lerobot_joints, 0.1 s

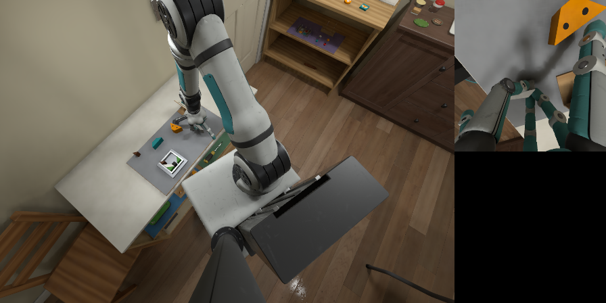R joints -2 41 124 4 13 55, 473 22 49, 3 2 -100, 55 -84 0, 10, tips 0 -15 147, 111 -36 131, 5 7 149, -8 12 147, -112 -36 130. Torso joints 756. Camera -11 156 896, 30 -20 -93, -55 -83 0
{"j1.pos": -2.3, "j2.pos": 41.4, "j3.pos": 123.7, "j4.pos": 4.2, "j5.pos": 13.1, "j6.pos": 55.2, "grip.pos": 6, "thumb_x.pos": 0.0, "thumb_y.pos": -15.3, "thumb_z.pos": 147.4, "index_x.pos": 111.2, "index_y.pos": -36.0, "index_z.pos": 130.8, "middle_x.pos": 5.5, "middle_y.pos": 7.4, "middle_z.pos": 149.1, "ring_x.pos": -8.4, "ring_y.pos": 11.9, "ring_z.pos": 147.1, "little_x.pos": -112.2, "little_y.pos": -36.1, "little_z.pos": 129.5, "t1.pos": 755.5}

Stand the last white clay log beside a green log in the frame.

{"j1.pos": -2.3, "j2.pos": 41.2, "j3.pos": 123.8, "j4.pos": 4.2, "j5.pos": 13.2, "j6.pos": 55.2, "grip.pos": 0, "thumb_x.pos": 0.0, "thumb_y.pos": -4.5, "thumb_z.pos": 142.4, "index_x.pos": 108.7, "index_y.pos": -35.5, "index_z.pos": 132.8, "middle_x.pos": 1.9, "middle_y.pos": 2.4, "middle_z.pos": 142.7, "ring_x.pos": -3.4, "ring_y.pos": 4.9, "ring_z.pos": 143.1, "little_x.pos": -107.7, "little_y.pos": -34.6, "little_z.pos": 133.5, "t1.pos": 755.6}
